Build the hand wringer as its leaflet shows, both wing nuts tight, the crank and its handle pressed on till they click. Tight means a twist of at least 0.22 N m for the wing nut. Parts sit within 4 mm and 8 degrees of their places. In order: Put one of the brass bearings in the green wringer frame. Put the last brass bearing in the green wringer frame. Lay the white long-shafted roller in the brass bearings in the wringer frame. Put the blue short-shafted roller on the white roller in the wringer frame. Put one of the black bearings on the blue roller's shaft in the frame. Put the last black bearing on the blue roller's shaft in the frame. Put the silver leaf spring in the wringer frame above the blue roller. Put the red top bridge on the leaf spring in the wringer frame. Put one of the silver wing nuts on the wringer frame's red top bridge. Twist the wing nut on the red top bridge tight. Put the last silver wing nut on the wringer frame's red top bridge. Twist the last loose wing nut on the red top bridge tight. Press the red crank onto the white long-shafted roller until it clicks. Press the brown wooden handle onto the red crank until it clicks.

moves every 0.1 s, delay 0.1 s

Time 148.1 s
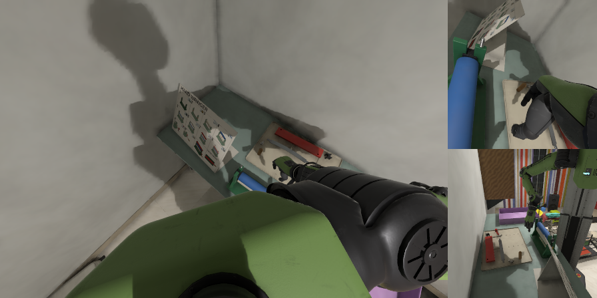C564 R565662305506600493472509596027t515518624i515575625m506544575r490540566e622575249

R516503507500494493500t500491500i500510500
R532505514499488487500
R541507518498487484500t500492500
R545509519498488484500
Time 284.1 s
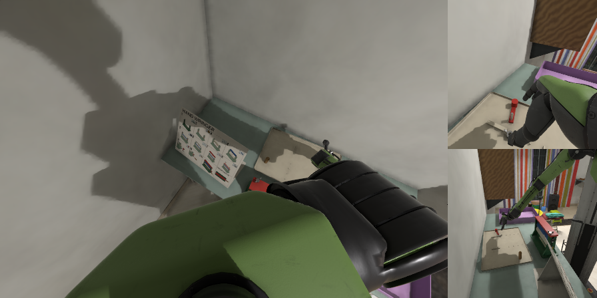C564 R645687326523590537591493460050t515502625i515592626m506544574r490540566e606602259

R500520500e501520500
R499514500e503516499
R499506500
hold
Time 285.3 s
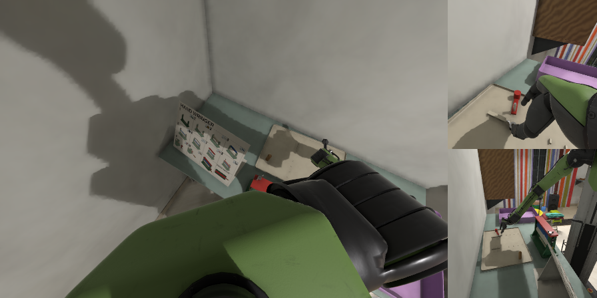C564 R645688327522590536592494461025t515519625i515575626m506544574r490540566e605603260

R501513503499500502500t500503500
R501516503499500503500t500503499i500496499
R501517502499500503500t500503500i500500499
R501516502499500503500
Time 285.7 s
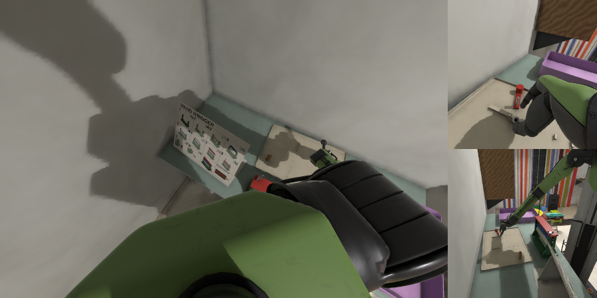C564 R645694329518592535592497461018t515523624i515568625m506544574r490540566e602607263

R501515502499500503500
R501512502
R500508501500500502500
R500504501
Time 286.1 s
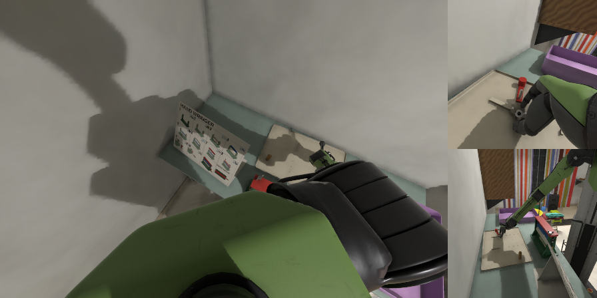C564 R645700329515593534592500461018t515524625i515570625m506544574r490540566e597610267

hold
hold
R502501500t499497500
Rt500502500i500498500
Rt500503500i500497500
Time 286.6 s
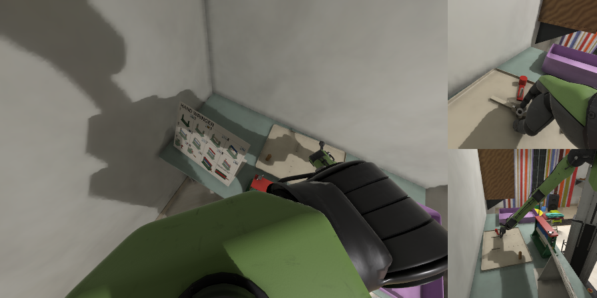C564 R645700330514593535592501461016t515526624i515570625m506544574r490540566e597611269

R503500499
R503500499t500504500i500496500
hold
Rt499504500i499496500
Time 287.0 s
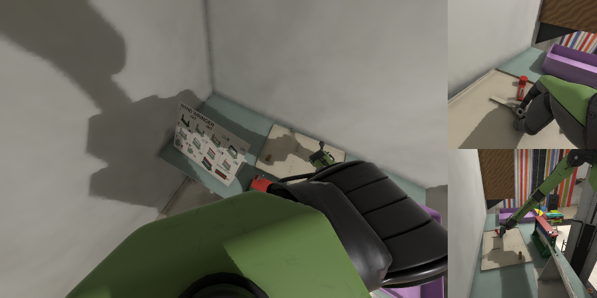C564 R645700330514593535592501461012t516528624i516566625m506544574r490540566e597611268

Rt499504500i500496500
Rt499505500i500496500
Rt499505500i500495500
Rt499506499i500496500
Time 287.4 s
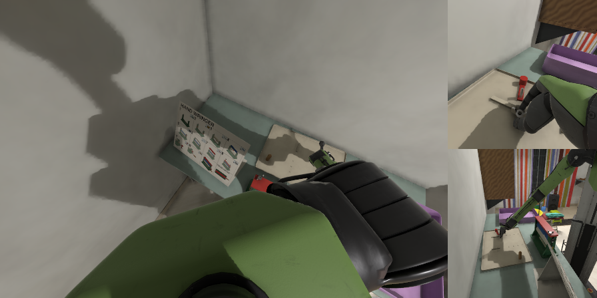C564 R645700330514593535592501461009t516529625i515562625m506544574r490540566e597611268

R503500499t499507499i501495500
Rt499503499i500499500
Rt499508498i501493498m500500499r500500499
Rt500514495i502488495m500500497r500500497
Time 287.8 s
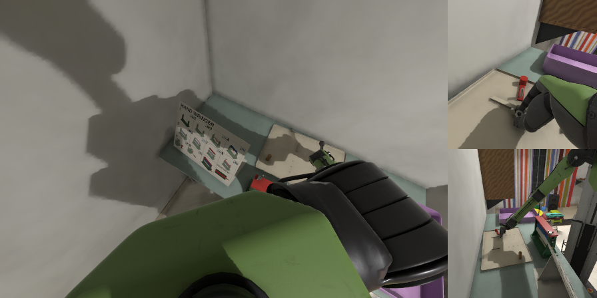C564 R645700330514593535592501461006t516531625i516560626m506544574r490540566e597611268

Rt501519494i503484494
Rm500500497r500500497
Rm500500497r500500497
R502498498i502485494m500500497
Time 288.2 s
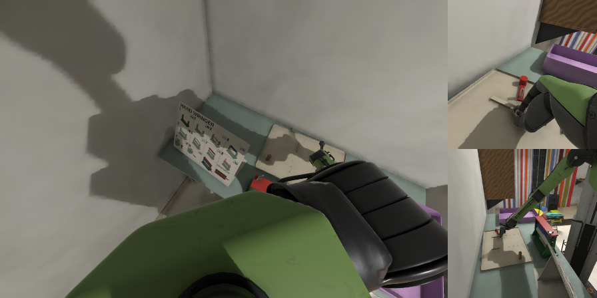C564 R645700330514593535592501461003t517533624i516558625m506544571r490540562e597611268

Rm500500497r500500497
Rt500514496i502487495m500500497
R500498500500500500500t500508497i501492497m500500497r500501497
Rt500507498i501494498m500500497
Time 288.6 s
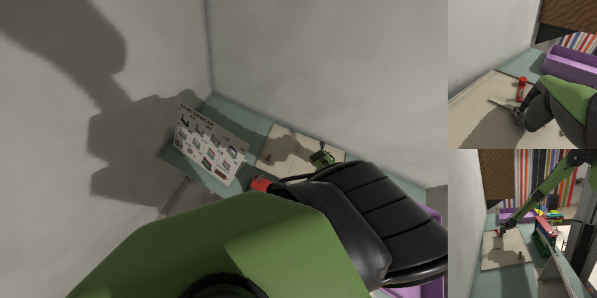C564 R645700330514593534592500461003t516533624i516558625m506544567r490541559e597611268

Rm500500497
Rt501507498m500501498r500501499
hold
hold
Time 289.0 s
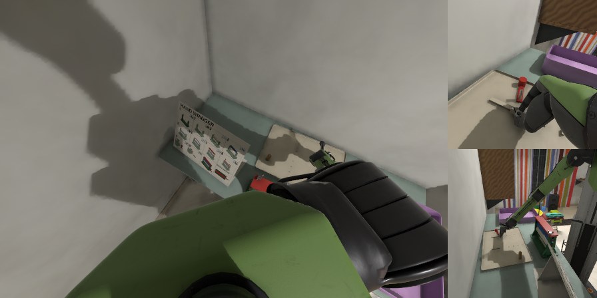C564 R645700330515593534592500461004t516533624i516559625m507545564r490542557e597610267

hold
hold
hold
R500499501
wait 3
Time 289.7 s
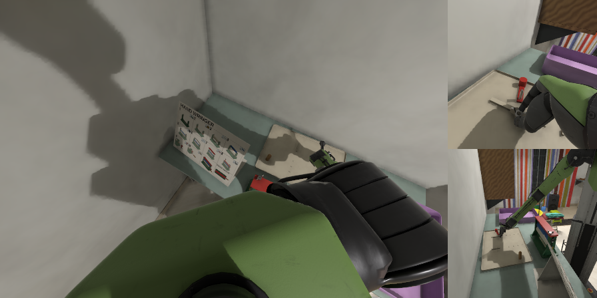C564 R646700330515593534592500461005t516533624i516559625m507545563r490542556e597610268

R499491500500500498500
R499481500501500496500
R499476500500497496500
R498474500499494496500
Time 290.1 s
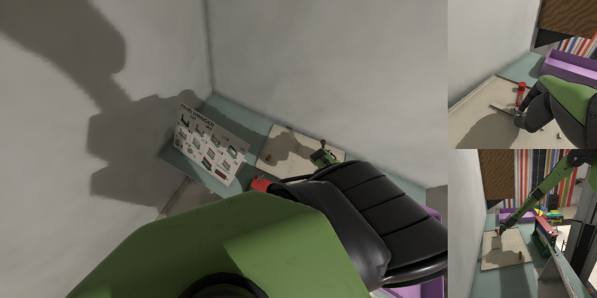C564 R645694330518592535592497461005t516533624i516559625m507545563r490542556e600609265

R491474501496486496500
R482476503493479497500t501509497i501491497r500501500
R471479504491476499500t502511497i502490497
R461483505491475500500t502512497i502488496m500500499
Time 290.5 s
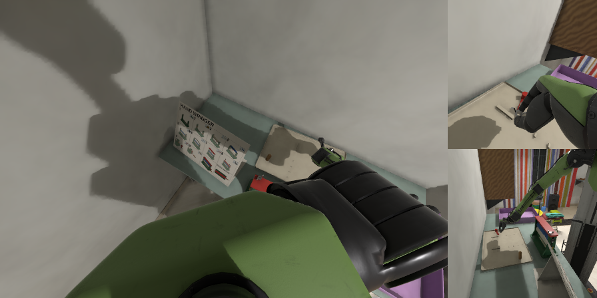C564 R640683331515594532598490485004t516533624i516559625m507545563r490543556e608601259

R456484506491475501500t502514496i502486495r500500499
R454484507492475501500t501515495i502485494
R452484507493476501500t501516495i503484494
R451484507494477501500
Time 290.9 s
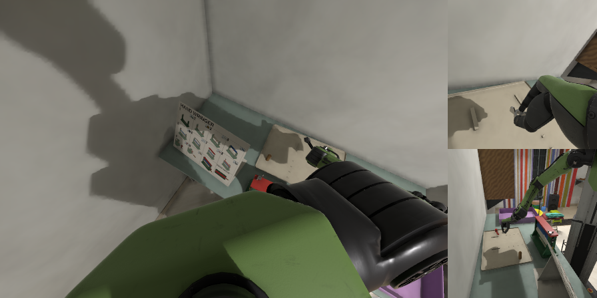C564 R620676333504597523596491525003t517534624i516558625m507545563r490543556e613594255

R451484507495479501500
R451484506496480501500
R451483506498481502500t501513496i502487495
R451483506499482502500t500508498i501492498
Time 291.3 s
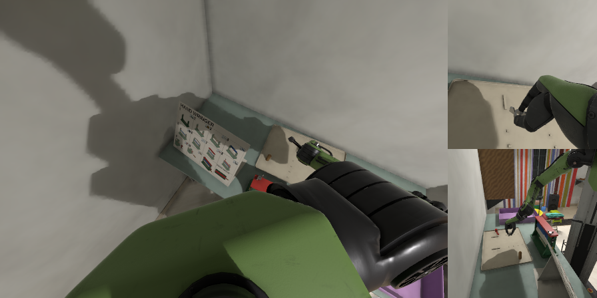C564 R598668335497599516584494554003t517534624i516558625m507545563r490543555e613593254

R451484505500484503500t500510497i501490497
R451484505501485504500t501508497i501491497
R451484506502486504500t501507498i501493497
R451483506502488505500m500500501r500500501
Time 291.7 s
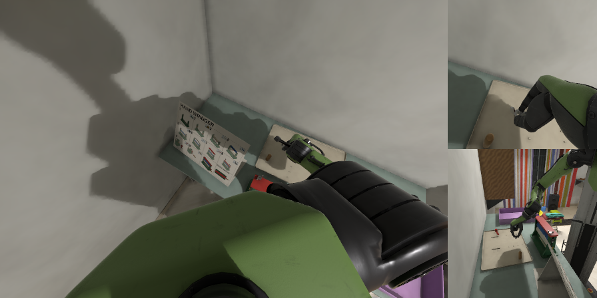C564 R576660338489598514568497573004t517533624i516558625m507545563r490543555e609599253

R451483505503489506500t500507498i501493498
R452484505503489506500
R452484505503490506500
R453484505503492507500
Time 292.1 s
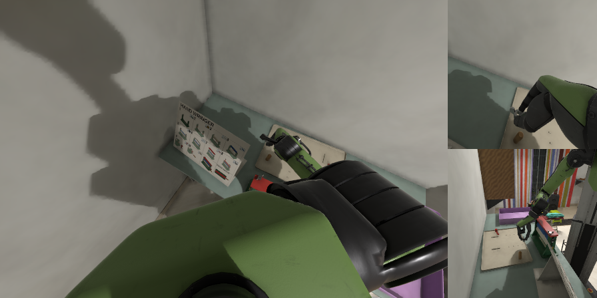C564 R555653340478596516555499584004t517533624i516559625m507545563r490543556e597611251

R459486504503493507500
R467489503503494505500
R481494502
R493498501
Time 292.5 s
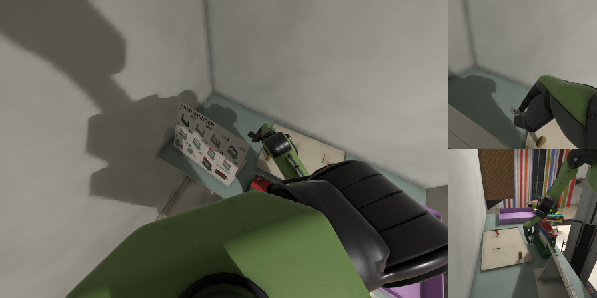C564 R539647342469594517547499588004t517533624i516559625m507545563r490543556e582621251

R499500499500500501500
hold
hold
hold
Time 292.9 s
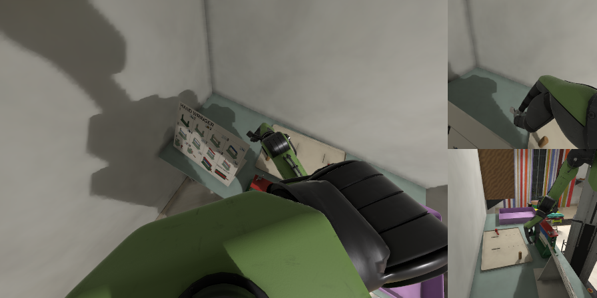C564 R538646342468593517547499589004t517533624i516559625m507545563r490543556e580622251

hold
R500501500
R500502500
hold
hold
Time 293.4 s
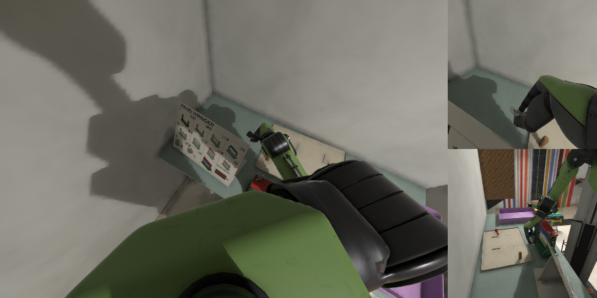C564 R538647342468593517547500589004t517533624i516559625m507545563r490543556e580622251

hold
B500500498
B500500490
B500500478
B501500467
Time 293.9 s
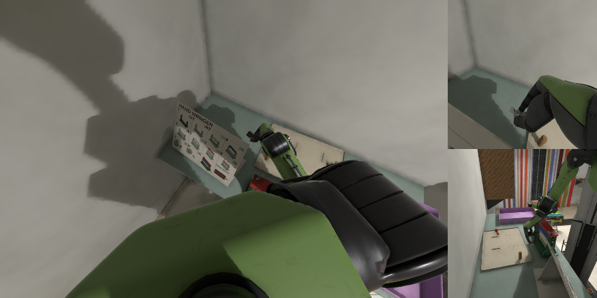C564 R538647342468593517547500589004t517533624i516559625m507545563r490543556e580622251

R501500500 B500500457
R501500500 B500500448
B500500439
B500500434
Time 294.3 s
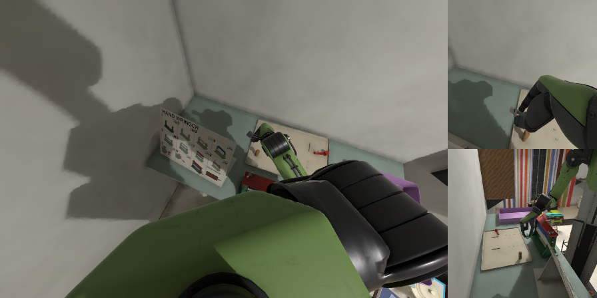C564 R538647342468593517547500588004t517533624i516559625m507545563r490543556e580622252

B499500429
B499500425
R501499499 B499500422
B499500423
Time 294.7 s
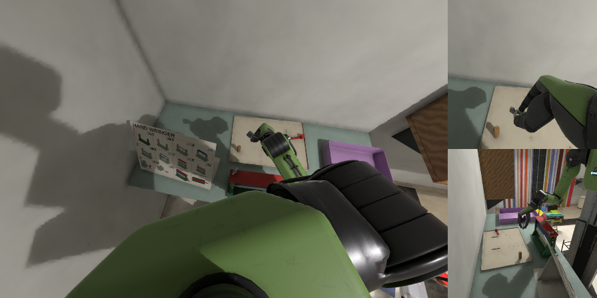C564 R538647342468593517547500588004t517533624i516559625m507545563r490543556e580622253

R500500500 B499500425
B499500427
B498500432
B498499438
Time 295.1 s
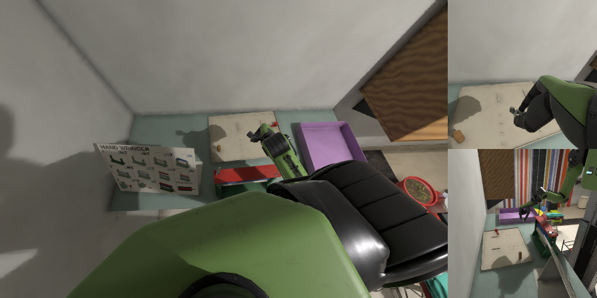C564 R538647342468593517547500588004t517533624i516559625m507545563r490543556e580622252

B499499445
B499499455
B499499466
R499500501 B499499475
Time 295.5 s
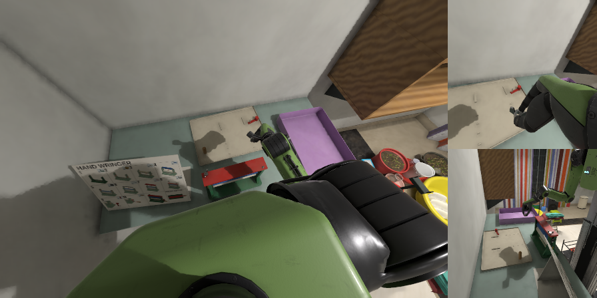C564 R538647342468593517547500588004t517533624i516559625m507545563r490543556e580622252

B499499486
R499499501 B496499497
B486499502
B470499502
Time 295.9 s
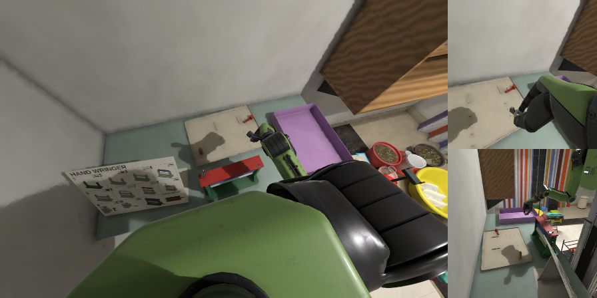C564 R538647342468593517547500588004t517533624i516559625m507545563r490543556e580622250

B457500496
B449500494
B447501496
R500500500 B451501496
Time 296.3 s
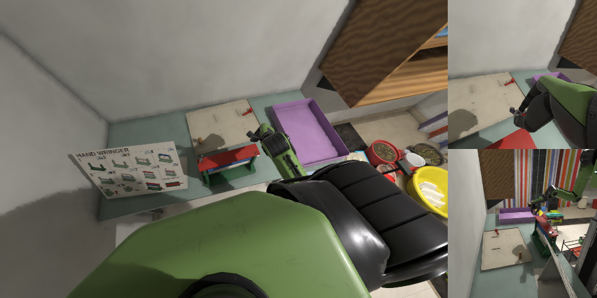C564 R538647343468593517547500588004t517533624i516559625m507545563r490543556e579622254

B462501497
B476501497
hold
hold
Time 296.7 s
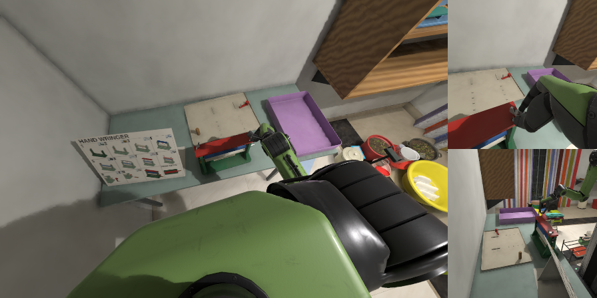C564 R538647343468593518547499588004t517533624i516559625m507545563r490543556e580622253

hold
hold
hold
hold
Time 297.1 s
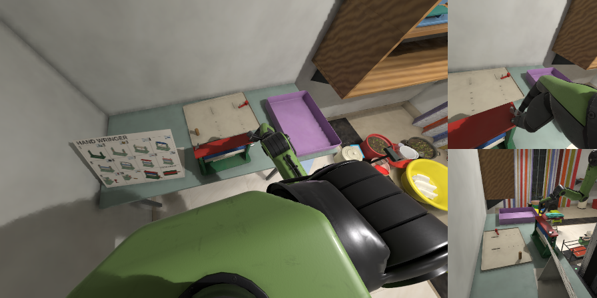C564 R538647342468593517547500588004t517533624i516559625m507545563r490543556e580622250

hold
hold
R499500501501499500500 B500500500
R498501500503497500500t499506498i501492497
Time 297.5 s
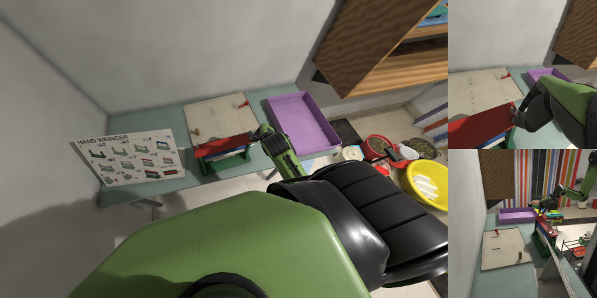C564 R538647342468593517546500589004t517533624i516559625m507545563r490543556e580622251

R496502500504495500500
R496502500504495501500
R497504501503497501500
R499505501
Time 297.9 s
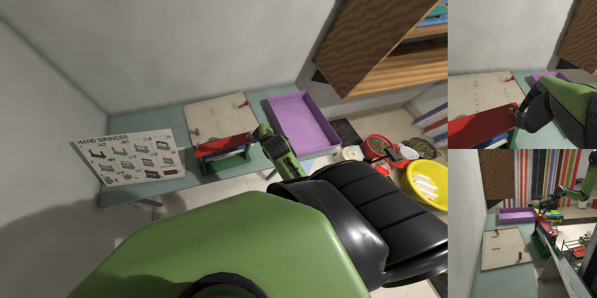C564 R536648343466592520541495591004t515532624i516557625m507545563r490543556e581622249

R500505500t501508498
R500504500500499500500
R499503500
hold
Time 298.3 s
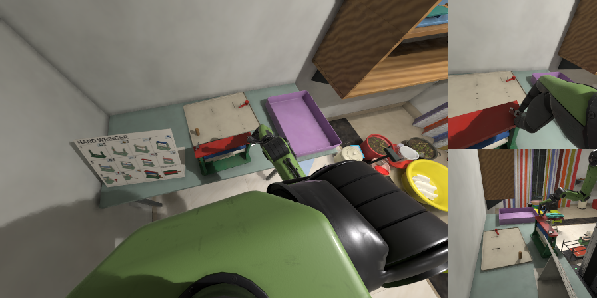C564 R536650343466592520539494592004t516532624i516558625m507545563r490543556e581621248

R500501500
R500501500
R500502500
R500502500
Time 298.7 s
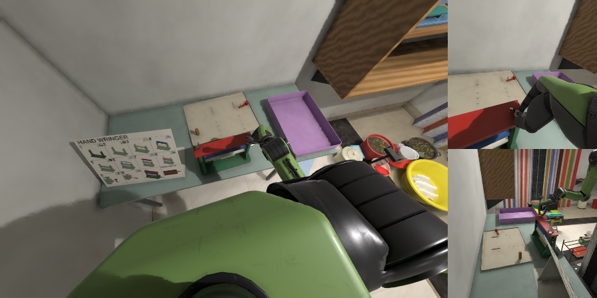C564 R536650343466592520539495592004t516532624i516558625m507545563r490543556e581622247

hold
R500501500
R500502500i501493498
hold
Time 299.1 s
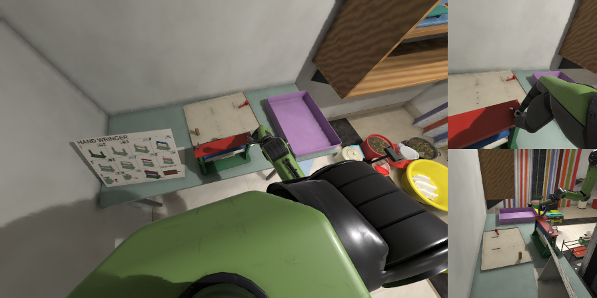C564 R536651343466592520539495592004t516533624i516558625m507545563r490543556e581622247

R499501500t501507499
hold
Ri501491497
Rt502509497i502489496
Rt502511497i502488496
Rt502512496i502486495m500500499
R499500500t502514496i502485494r500500499
hold
Rt502513496
hold
Rt502510497i502488496
Rt501504499i501495499
R499501501t500499500i500501500
Rt500498500i500502500
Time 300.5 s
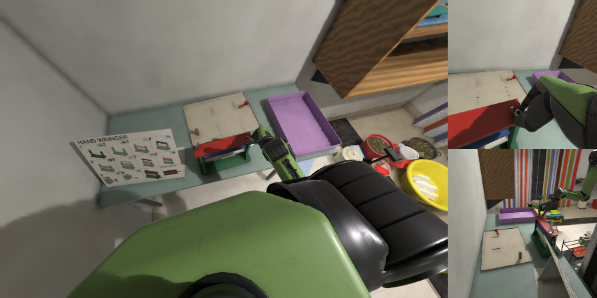C564 R536651343466592520539495592004t516534624i516559625m507545563r490543555e581622247

Rt500497500i500503500
Rt500496500i499503500
R500500500t500488500i499511500m500500502r500498504
Rt500482500i500519500m500499507r500497506
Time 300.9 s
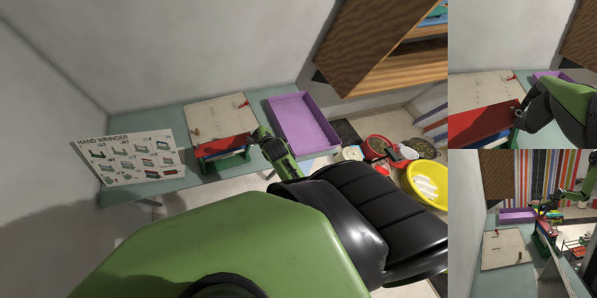C564 R536652343466592520539495592010t516529624i515563625m507545563r490543556e581622247

Rt500477500i500524500m500499505r500497507
Rt499479500i500522500m500500506r500499506
Rm500500506
Rr500501502
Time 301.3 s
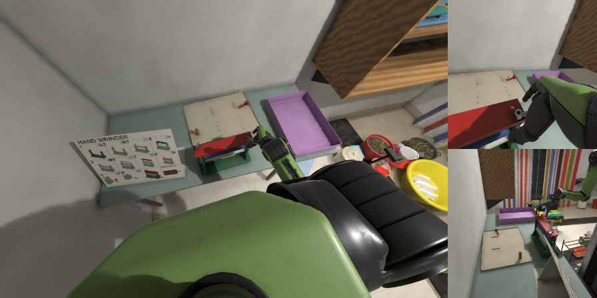C564 R536652343466592520539495592049t515503625i515591626m507544570r490540564e581622247

Rr500500501
Rr500500501
R500500500500499499500
R500499499499498496500
R499498499498496494500
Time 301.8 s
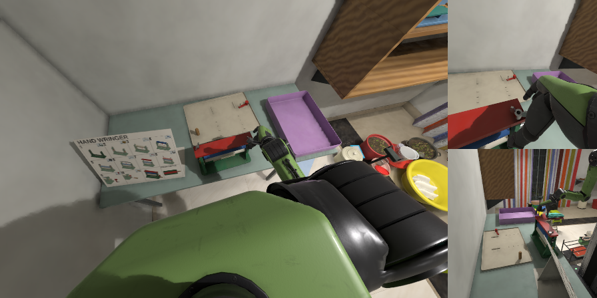C564 R536652343466592520539495592055t514500624i515594626m507544574r490540566e581622247

R499497498497495492500
R499498497496495492500
R499498497496495492500
R499498497496494492500
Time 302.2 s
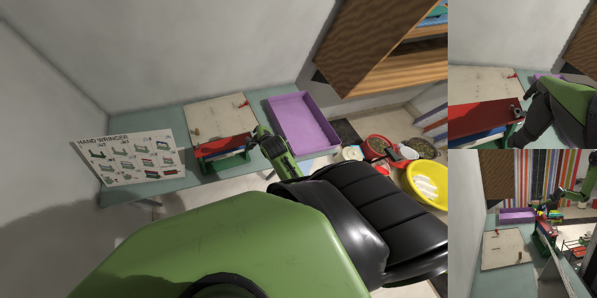C564 R536651342475596514532495595055t515500624i515594625m507544574r490540566e578623249

R499498496496494492500
R499498496496494493500
R498499496495494493500
R498499496495494493500
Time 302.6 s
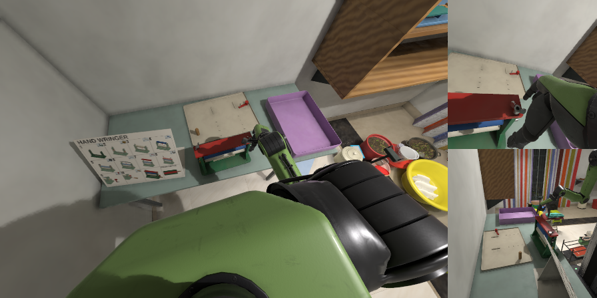C564 R537650340486599506523497597055t515500624i515594625m507544574r490540566e575625251

R498499496496493494500
R499500495496493494500
R499500494495493494500
R498500495496493494500
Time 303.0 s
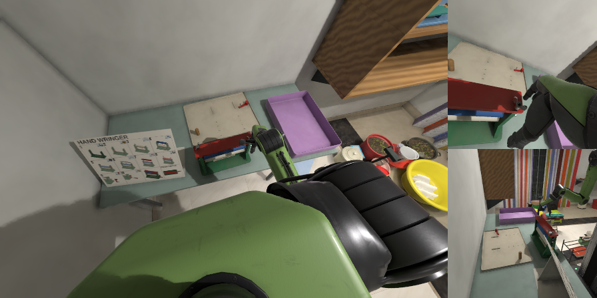C564 R537650338495600499512502599055t515500624i515594625m507544574r490540566e571626253

R498500497498495497500
R499500499499499499500
hold
R500500500500500500500
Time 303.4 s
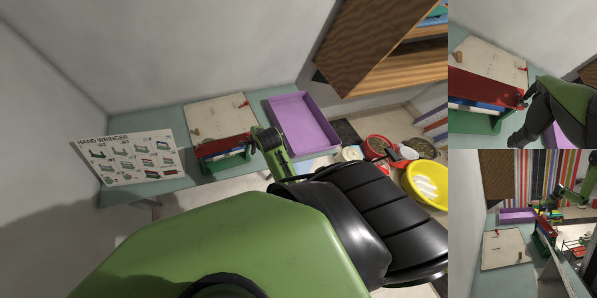C564 R536650336501600494506506600055t515500624i515594625m507544574r490540566e569627254

R500500499
R504500495500500499500
R508499489500501499500
R506499485
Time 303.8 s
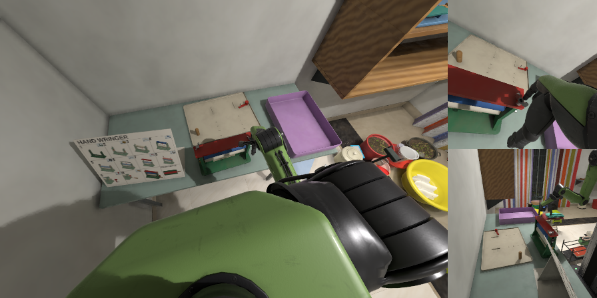C564 R537650335502600494506506600055t515500624i515594625m507544574r490540566e570627253

R501500484499499500500
R495500486499499501500
R491500488500499503500
R487500493500498503500i501495501
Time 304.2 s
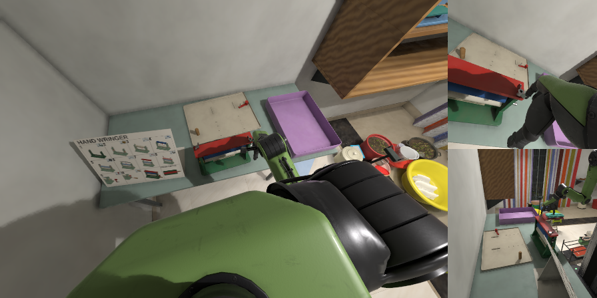C564 R538650329501600494505506600057t515500624i515598625m507544574r490540566e572625248

R485500498500498503500
R485500505500499503500i502494501
R486500511500499502500
R491501515
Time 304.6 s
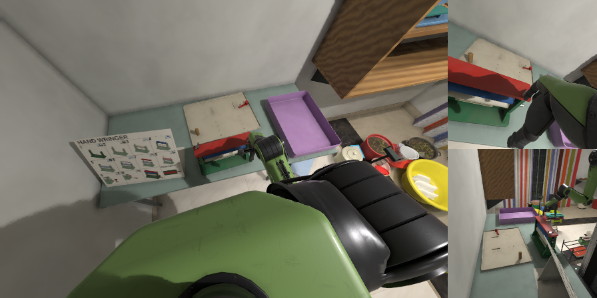C564 R532650328496600494504507600054t514500624i514592626m507544574r490540566e567627247

R497501517501500500500i502502500
R503501516500501499500i502504500
R508501513500501497500i501506500
R512501509500501497500i500507499
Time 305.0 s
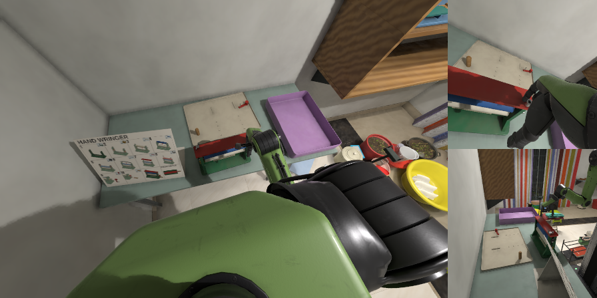C564 R531650334496600494504506600052t515500624i517588626m507544574r490540566e564628252

R515500503500502497500i498507499
R515500496500502497500
R513500490i498504499
R508500486500500499500i497500499
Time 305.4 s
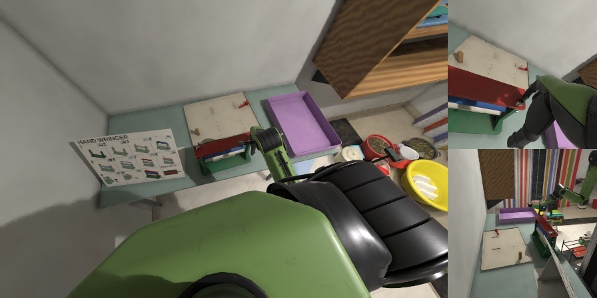C564 R537650335501600494506506600056t515500624i517597626m507544574r490540566e569627253

R503500485
R497499486499499501500i497495500
R492499488499499502500i498494501
R488500492500499503500i500492502
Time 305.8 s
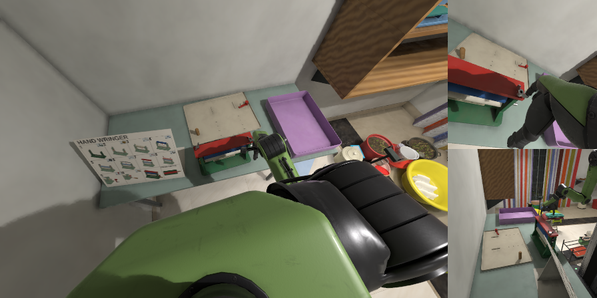C564 R538650329501600494505506600058t514500624i514601624m507544574r490540566e572625248

R486500497501498504500i501492502
R485500503i503492502
R486500510500499502500i503495501
R490501515i503498501
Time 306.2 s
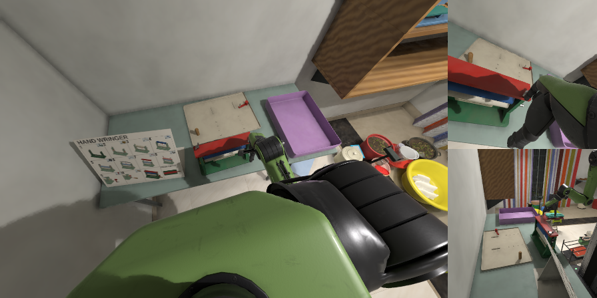C564 R533650328496600494503506600054t514500624i512592625m507544574r490540566e567627246

R495501517500500500500i503501500
R502501516500501499500i503504500
R507501514500501498500i502506499
R511501509500501497500i500508499
